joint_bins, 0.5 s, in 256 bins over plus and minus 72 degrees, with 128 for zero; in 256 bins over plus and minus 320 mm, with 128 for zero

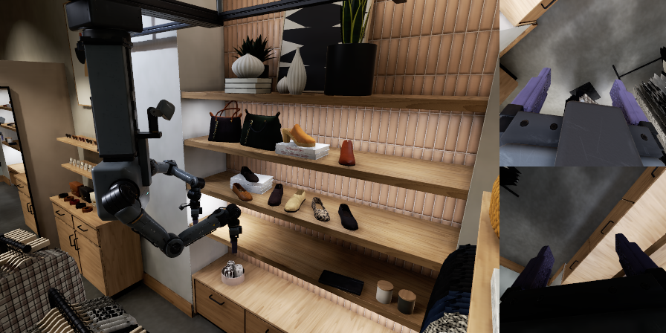R joints 29 -11 -29 77 16 -109 16, 534 2 267, 0 0 -100, 0 100 0, 94. L joints 40 71 -62 124 -81 -23 137, 314 341 242, 0 0 -100, 0 -100 0, 94. Torso joints 771. Base. Camera 420 -1448 1131, 13 95 -27, 99 -14 0

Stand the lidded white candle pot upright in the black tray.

128 128 128 128 128 128 128 255 128 128 128 128 128 128 128 255 128 147 99 138
